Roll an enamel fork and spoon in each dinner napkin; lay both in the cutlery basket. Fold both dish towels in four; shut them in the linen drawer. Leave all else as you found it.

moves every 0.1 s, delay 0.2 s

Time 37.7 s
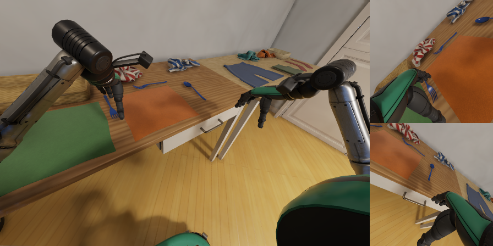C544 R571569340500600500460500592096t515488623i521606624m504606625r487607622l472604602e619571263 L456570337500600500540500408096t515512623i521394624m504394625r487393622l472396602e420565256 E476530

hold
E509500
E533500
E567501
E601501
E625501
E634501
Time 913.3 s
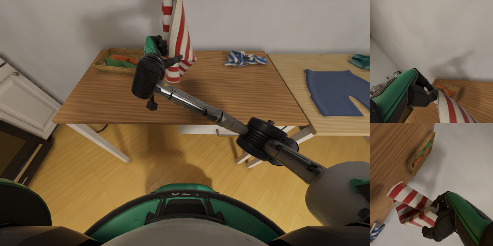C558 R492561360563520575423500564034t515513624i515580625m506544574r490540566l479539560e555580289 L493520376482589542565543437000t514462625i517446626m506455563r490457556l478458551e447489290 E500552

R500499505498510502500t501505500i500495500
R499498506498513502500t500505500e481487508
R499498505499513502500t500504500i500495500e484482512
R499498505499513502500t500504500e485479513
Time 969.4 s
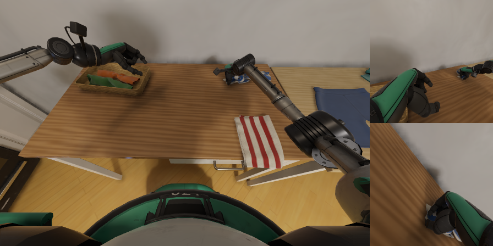C558 R564620398519597512490490599003t514532625i516556626m507543574r490541566l479539560e586573289 L461574361572569502485518403027t515483624i515424625m506457574r490460566l478461560e383540262 E500552

Rt501508499i501493498
Rt501508499
Rt501509499
hold
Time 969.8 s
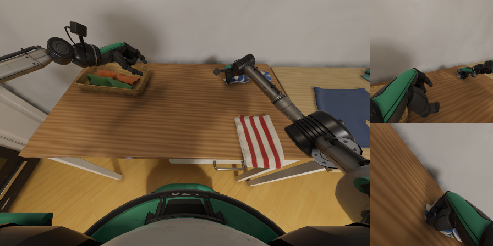C558 R564620398519597512490490599000t514538625i517550625m507543574r490541566l479539560e586573289 L461574361572569502485518403027t515483624i515424625m506457574r490460566l478461560e383540262 E500552

Rt502508499
Rt502509497i501494498l500500499
Rt503515494i502487495m500500497r500500497l500500497
Rt504522492i504480491l501500497
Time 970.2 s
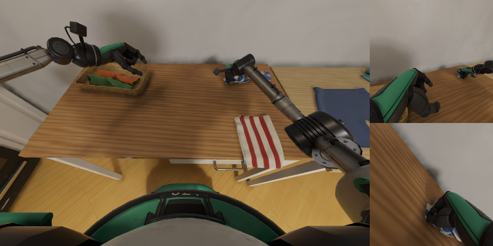C558 R564620398519597512490489599000t513540626i517551626m507543574r490541566l479539560e586573289 L461574361572569502485518403027t515483624i515424625m506457574r490460566l478461560e383540262 E500552

Rm500500497
Rm500500497r500500497l501501497
Rm500500497
R500500500m500500497r500500497
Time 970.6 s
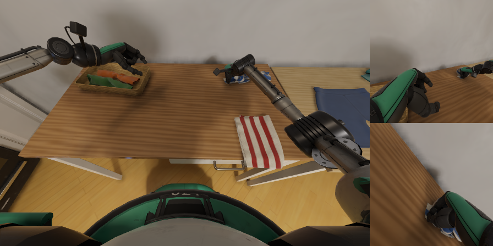C558 R564620398519597512490489599000t512542625i517550625m507543571r490541563l479539557e586573289 L461574361572569502485518403027t515483624i515424625m506457574r490460566l478461560e383539262 E500552

R498494499500500502500m500500497r500500497l500500498
R495487498501501503500m500500497l500500498e506496500
R494482498501501504500m500500497r500501497l500500498
R493481498501501504500l500501498
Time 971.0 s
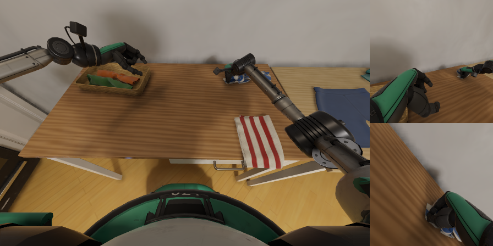C558 R564619398518598512490489599000t512542625i517550625m507543567r490541559l479540554e586573288 L461574361572569502485518403027t515483624i515424625m506457574r490460566l478461560e383539262 E500552

R493482497501500505500m500501498r499501498
R494482497501501505500r499501499l500501499
R494482497500501505500t504509496i501492497m500501500r499501500l500501500
R493482498500501504500m500500502r500500502l500500502
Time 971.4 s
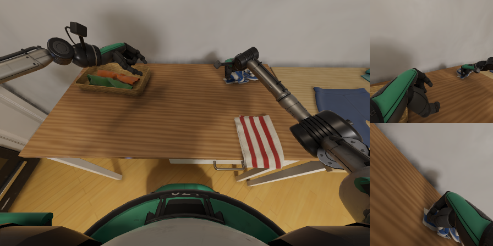C558 R561612397512598514492487599000t512542625i517550625m507544564r490542557l479541551e589572288 L461574361572569502485518403027t515483624i515424625m506457574r490460566l478461560e383540262 E500552

R495488499t504510496m500500503
R498496499500500501500t504516494i503486494m500500502
R499500500t504518493i503483493m500500499r500501500l501500500
R500500500t504519493r500501499l500500499
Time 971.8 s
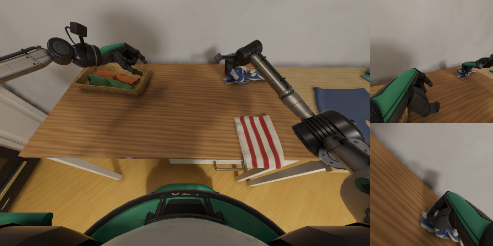C558 R558606397508599514494486599000t512542624i517551625m507544566r490542558l478541553e590571288 L461574361572569502485518403027t515483624i515424625m506457574r490460566l478461560e383540262 E500552

R501499501
R509494503501500502500t504509496i500491496m500500501r500500501l500500501
R517489507501500504500t504492500i498510501m500500506l500500503
R521485509501500506500t503481500i497521501r500498506l500499504
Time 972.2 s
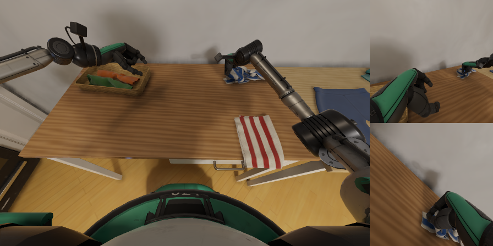C558 R559606397507599514494486599000t511543624i518550625m507544564r490542558l478541552e590571288 L461574361572569502485518403027t515483624i515424625m506457574r490460566l478461560e383540262 E500552

R521485510500500506500t503482500i498520500m500500506r500499504
R522487511500500506500m500500502l500500503
R523491512501500506500t500494500i499505499m499500502r500500502
R525496514501500507500m499500502r500500502l501500502
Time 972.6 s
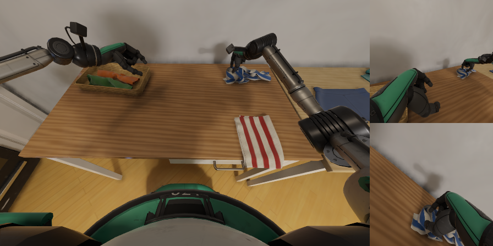C558 R566600401500599515495485599015t515526624i516568626m507544571r490541563l478540556e592568289 L461574361572569502485518403027t515483624i515424625m506457574r490460566l478461560e383540262 E500552

R527502516501501508500r500500502
R528505518501501509500m500500502r500500502
R526507517502501509500r500499501l500499501
R516505511502501506500r500499501
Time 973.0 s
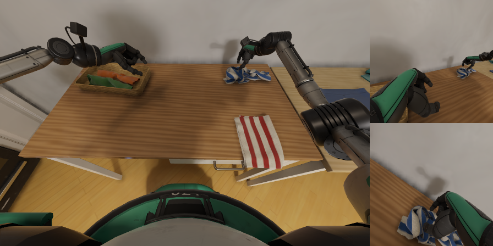C558 R576600407489598515497484599020t515522624i515571625m506544573r490541565l479540559e591564292 L461574361572569502485518403027t515483624i515424625m506457574r490460566l478461560e383540262 E500552

hold
R501500500500500500500
Rl501500500
hold
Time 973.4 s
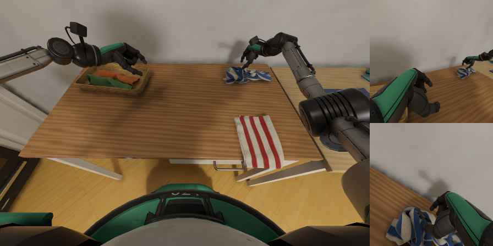C558 R582601411482597517499483598021t515522624i515572625m506544574r490540566l478539560e588560295 L461574361572569502485518403027t515483624i515424625m506457574r490460566l478461560e383540262 E500552

hold
R500504499
R500509497
R500511496
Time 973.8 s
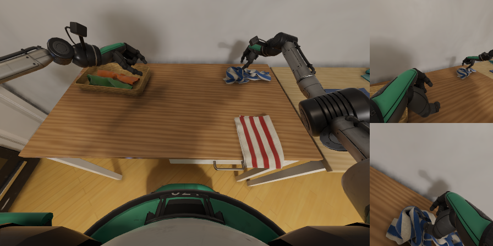C558 R582601411482597517499483599021t515522624i515572625m506544574r490540566l479539560e587560295 L461574361572569502485518403027t515483624i515424625m506457574r490460566l478461560e383540262 E500552

R500511497
R500511497
R500512498
R500511497
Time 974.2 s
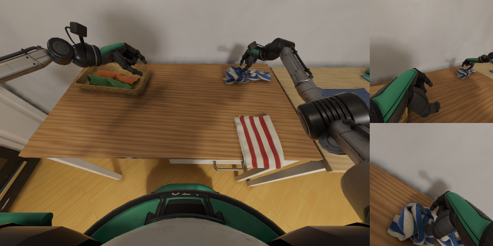C558 R582606410482597517499483599021t515522624i515572625m506544574r490540566l479539560e588562294 L461574361572569502485518403027t515483624i515424625m506457574r490460566l478461560e383540262 E500552

R500511497
R501507497
R500503499
R500500500t500503500i500497500
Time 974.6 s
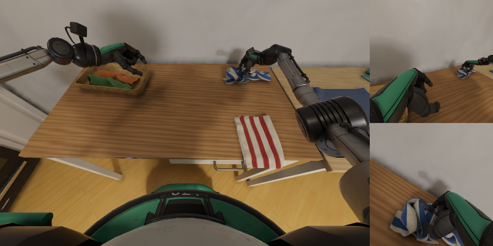C558 R582611408482597516499483599021t515522624i515572625m506544574r490540566l479539560e588564293 L461574361572569502485518403027t515483624i515424625m506457574r490460566l478461560e383540262 E500552

Rt501508499i501493499m500500498r500500498l500500498
Rt501512498i501488498m500500497r500500497
Rt501513497i501487497m500500497l501500497
Rt501513497i502487497m500500497r500500497
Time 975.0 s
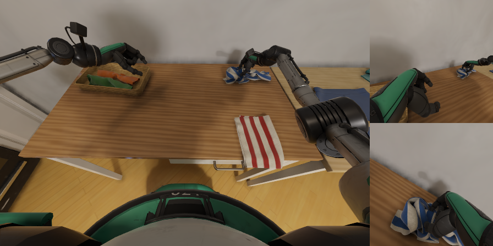C558 R582611408482597517499483599014t515527624i516567625m506544573r490540565l479539559e588565293 L461574361572569502485518403027t515483624i515424625m506457574r490460566l478461560e383540262 E500552

Rt501510497i502490497m500500497r500500497l501500498
Rt500508498i501493498m500500497r500500497l500500498
Rt500507498i500494498m500500497r500500497l500500498
Rm500500497r500500497l500500498
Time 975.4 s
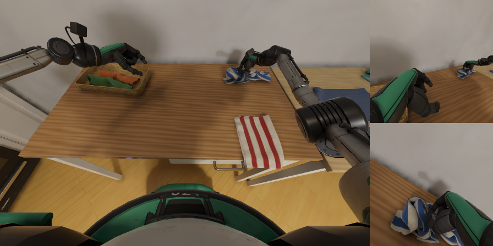C558 R582611408482597517499483599000t516539621i517555622m506544569r490540561l479539555e588565293 L461574361572569502485518403027t515483624i515424625m506457574r490460566l478461560e383540262 E500552

Rt501508498i501492498m500500497l500501498
Rm500500497r500501498l500501498
Rt501509497l500501498
Rt501510497i502490497m500501498
Rr499501499l500501499
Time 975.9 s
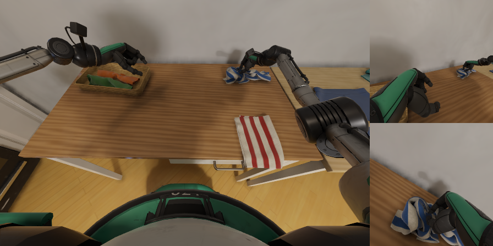C558 R582611408482597517499483599000t516540622i517555623m506544565r490540558l479540553e588565293 L461574361572569502485518403027t515483624i515424625m506457574r490460566l478461560e383540262 E500552

hold
Rt501512496i502489496r500501499
Ri501489496r500501499
R499497499
R496487497501500500500r500502499
R493478495502500500500t501513495i502488495
R492472494
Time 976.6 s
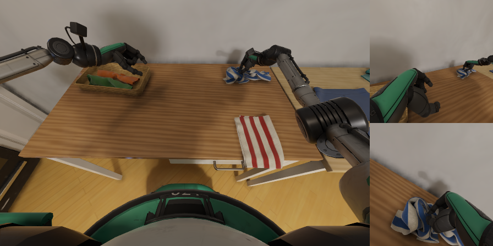C558 R582610408482597517499483599000t516540623i516554624m506545563r490542556l478541551e588565293 L461574361572569502485518403027t515483624i515424625m506457574r490460566l478461560e383540262 E500552

R492471494501500500500
R492471495501500500500
R493475495501500500500e510497496
R496484497
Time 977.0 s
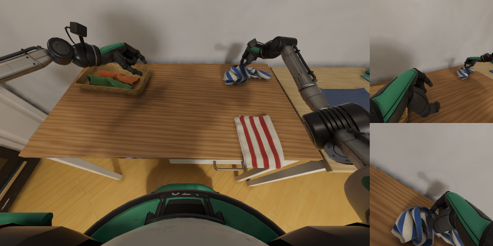C558 R578599406483597519499480598000t515540623i516554624m506545563r490543556l478541551e592566290 L461574361572569502485518403027t515483624i515424625m506457574r490460566l478461560e383540262 E500552

hold
hold
hold
hold
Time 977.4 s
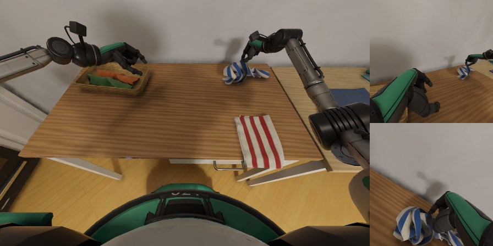C558 R577594405483596520499480598000t515540623i517554624m506545563r490543556l478541551e595565289 L461574361572569502485518403027t515483624i515424625m506457574r490460566l478461560e383539262 E500552

hold
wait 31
R497485497502500501500
R494471494504499502500
R493464491504499502500
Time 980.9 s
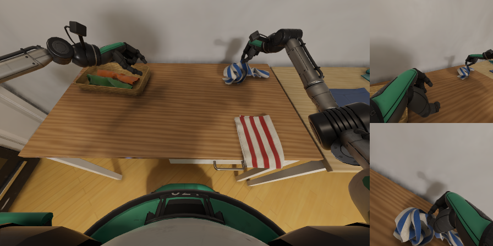C558 R577594405482596520499480598000t513540622i517554624m506545563r490543556l478541551e595565289 L461574361572569502485518403027t515483624i515424625m506457574r490460566l478461560e383539262 E500552

R493466490504499503500
R492466491504499503500
R492466492503499503500
R491465491503499502500
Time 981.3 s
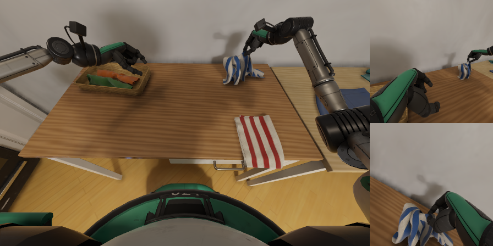C558 R574581402479595525499474597000t513540622i517554624m506545563r490543556l478541551e598564287 L461574361572569502485518403027t515483624i515424625m506457574r490460566l478461560e383539262 E500552

R492464490504499502500
R490466490504499502500
R487466490504499503500
R484467488504499503500
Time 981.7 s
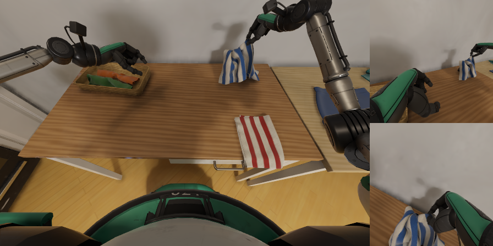C558 R571567399476592530499469595000t513540622i517554624m506545563r490543556l478541551e601563285 L461574361572569502485518403027t515483624i515424625m506457574r490460566l478461560e383539262 E500552

R481468487504499503500
R478469486503499502500
R477469485503499502500e501494502
R476468485504499502500
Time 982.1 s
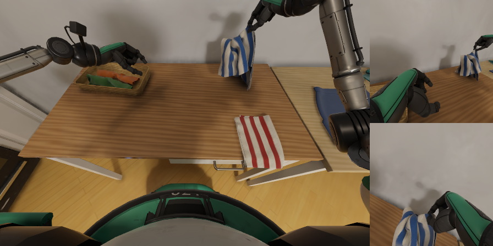C558 R564553394472590535499463593000t513540622i517554624m506545563r490543556l478541551e602562285 L461574361572569502485518403027t515483624i515424625m506457574r490460566l478461560e383539262 E500552

R476468485504499502500
R475468485503499503500
R475468485504499503500
R476471485504498502500
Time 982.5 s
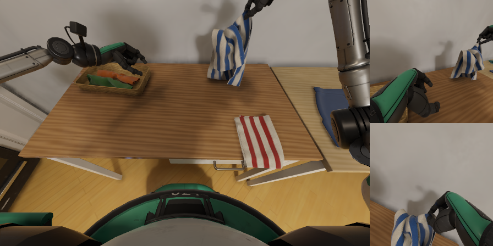C558 R555540388469587539499458591000t513540622i517554624m506545563r490543556l478541551e602560287 L461574361572569502485518403027t515483624i515424625m506457574r490460566l478461560e383539262 E500552

R477475485504498502500
R477480486
R477484486501499502500
R478487487501499502500
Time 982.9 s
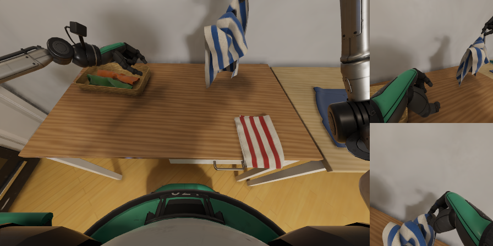C558 R545528382466583543499453588000t513540622i517554624m506545563r490543556l478541551e599558289 L461574361572569502485518403027t515483624i515424625m506457574r490460566l478461560e383539262 E500552

R479490487501499502500
R478491487501499502500
R478491487500499502500
R479492488500499502500
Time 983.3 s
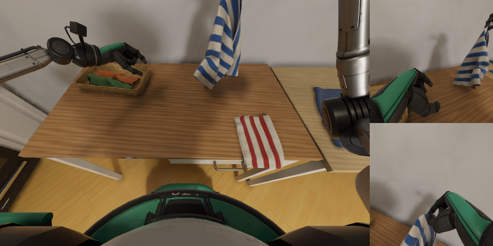C558 R536523377463582544499452588000t513540622i517554624m506545563r490543556l478541551e596557292 L461574361572569502485518403027t515483624i515424625m506457574r490460566l478461560e383539262 E500552

R479492488501498502500
R479493488
R479493487501499502500
R479493488501499502500
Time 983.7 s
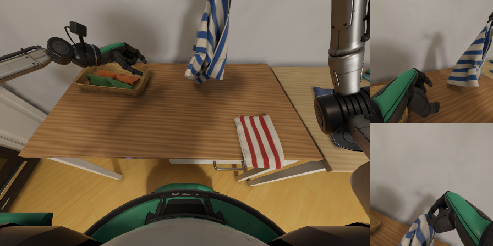C558 R527520372460580544499451587000t513540622i517554624m506545563r490543556l478541551e593556294 L461574361572569502485518403027t515483624i515424625m506457574r490460566l478461560e383539262 E500552

R479492488
R487495492500499501500
R495498497
R500500500
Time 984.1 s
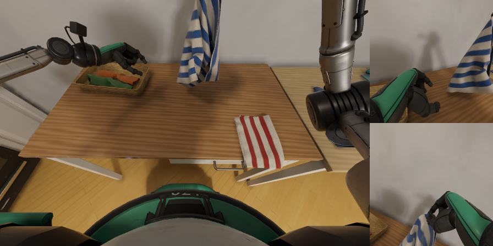C558 R518517367458579545499450587000t513540622i517554624m506545563r490543556l478541551e588556297 L461574361572569502485518403027t515483624i515424625m506457574r490460566l478461560e383539262 E500552

hold
hold
hold
hold
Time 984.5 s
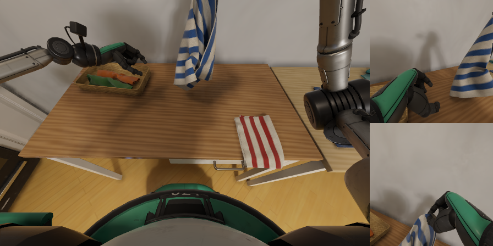C558 R517516366457579544499450587000t513540622i517554624m506545563r490543556l478541551e587556297 L461574361572569502485518403027t515483624i515424625m506457574r490460566l478461560e383539262 E500552

hold
hold
hold
hold
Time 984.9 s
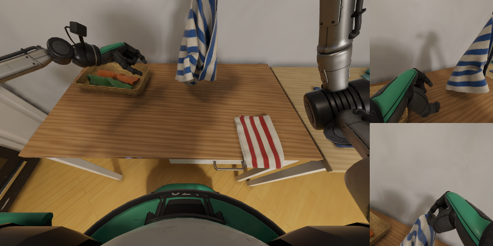C558 R517516366457579544499450587000t513540622i517554624m506545563r490543556l478541551e588556297 L461574361572569502485518403027t515483624i515424625m506457574r490460566l478461560e383539262 E500552

hold
hold
hold
hold
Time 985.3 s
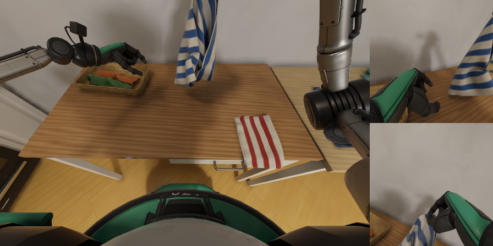C558 R517516366457579544499450587000t513540622i517554624m506545563r490543556l478541551e588556297 L461574361572569502485518403027t515483624i515424625m506457574r490460566l478461560e383539262 E500552

hold
hold
hold
hold
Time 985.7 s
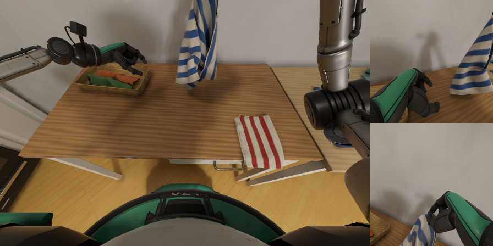C558 R517516366457579544499450587000t513540622i517554624m506545563r490543556l478541551e588556297 L461574361572569502485518403027t515483624i515424625m506457574r490460566l478461560e383539262 E500552

hold
hold
hold
hold
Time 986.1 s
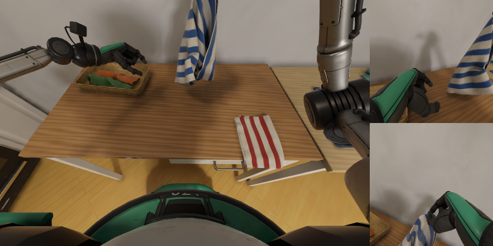C558 R517516366457579544499450587000t513540622i517554624m506545563r490543556l478541551e588556297 L461574361572569502485518403027t515483624i515424625m506457574r490460566l478461560e383539262 E500552

hold
hold
hold
hold
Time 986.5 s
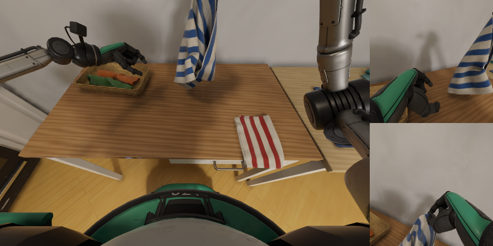C558 R517516366457579544499450587000t513540622i517554624m506545563r490543556l478541551e588556297 L461574361572569502485518403027t515483624i515424625m506457574r490460566l478461560e383539262 E500552

hold
hold
hold
hold
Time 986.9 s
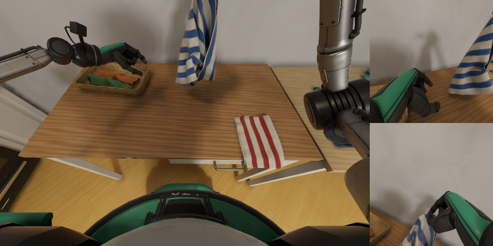C558 R517516366457579544499450587000t513540622i517554624m506545563r490543556l478541551e588556297 L461574361572569502485518403027t515483624i515424625m506457574r490460566l478461560e383539262 E500552

hold
hold
hold
hold
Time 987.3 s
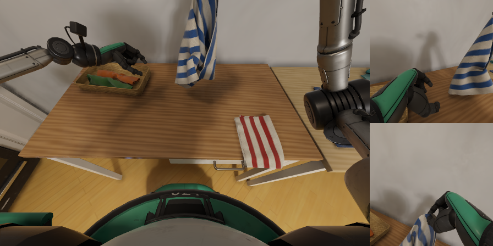C558 R517516366457579544499450587000t513540622i517554624m506545563r490543556l478541551e588556297 L461574361572569502485518403027t515483624i515424625m506457574r490460566l478461560e383539262 E500552

hold
hold
hold
hold
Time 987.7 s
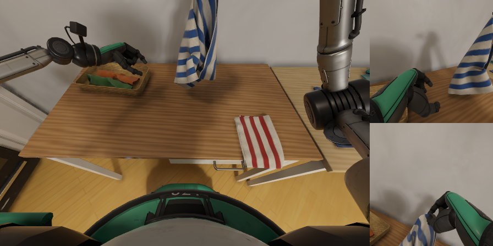C558 R517516366457579544499450587000t513540622i517554624m506545563r490543556l478541551e588556297 L461574361572569502485518403027t515483624i515424625m506457574r490460566l478461560e383539262 E500552

hold
hold
hold
hold
